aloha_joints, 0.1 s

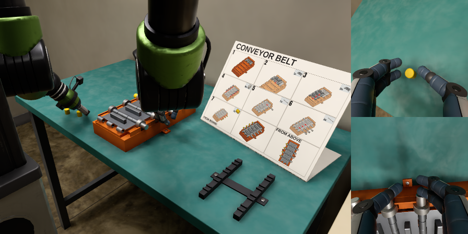R joints -51 14 71 -34 -62 -118, 445 142 909, 0 0 -100, -100 1 0, 24, tips 0 -21 146, 12 20 146, -12 20 147. L joints 65 -18 93 40 -76 7, 322 476 875, 55 45 -70, 23 -89 -39, 27, tips 0 23 146, 12 -21 147, -12 -21 147. Torso joints 812. Base. Camera -155 -415 1379, 65 57 -50, 66 -75 0
[1.137, -0.314, 1.617, 0.690, -1.329, 0.126, 0.21, 0.000, 0.023, 0.146, 0.012, -0.021, 0.147, -0.012, -0.021, 0.147, -0.888, 0.249, 1.236, -0.600, -1.087, -2.066, 0.19, 0.000, -0.021, 0.146, 0.012, 0.020, 0.146, -0.012, 0.020, 0.147, 0.812, 0.000, 0.000, 0.000]

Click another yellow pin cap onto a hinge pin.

[1.137, -0.303, 1.578, 0.694, -1.308, 0.110, 0.17, 0.000, 0.018, 0.146, 0.012, -0.016, 0.147, -0.012, -0.016, 0.147, -0.889, 0.250, 1.234, -0.601, -1.088, -2.064, 0.19, 0.000, -0.021, 0.146, 0.012, 0.021, 0.147, -0.012, 0.019, 0.146, 0.812, 0.000, 0.000, 0.000]
